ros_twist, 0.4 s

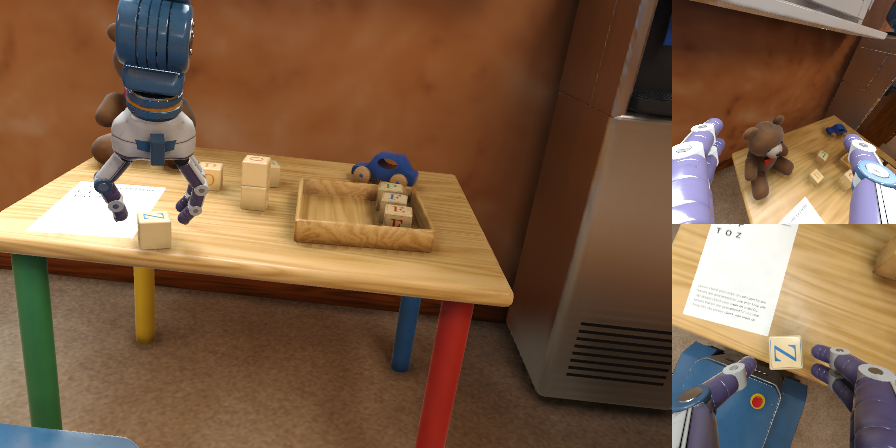R 408 -117 54, 30 13 -94, 40 -92 0, 59, tips 0 -39 145, 12 37 146, -12 37 146. L 662 85 371, 76 -53 -37, -54 -84 10, 126, tips 0 75 145, 12 -74 147, -12 -74 147. Camera -284 -358 333, 93 1 -37, 5 -99 10

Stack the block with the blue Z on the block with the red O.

right_twist: {linear: {x: 0.018, y: 0.008, z: -0.057}, angular: {x: 0.00, y: 0.00, z: 0.00}}
right_gripper: {position: 0.059}
right_thumb: {thumb_x: 0.000, thumb_y: 0.000, thumb_z: 0.000}
right_index: {index_x: 0.000, index_y: 0.000, index_z: 0.000}
right_middle: {middle_x: 0.000, middle_y: 0.000, middle_z: 0.000}
left_twist: {linear: {x: 0.000, y: 0.000, z: 0.000}, angular: {x: 0.00, y: 0.00, z: 0.00}}
left_gripper: {position: 0.126}
left_thumb: {thumb_x: 0.000, thumb_y: 0.000, thumb_z: 0.000}
left_index: {index_x: 0.000, index_y: 0.000, index_z: 0.000}
left_middle: {middle_x: 0.000, middle_y: 0.000, middle_z: 0.000}
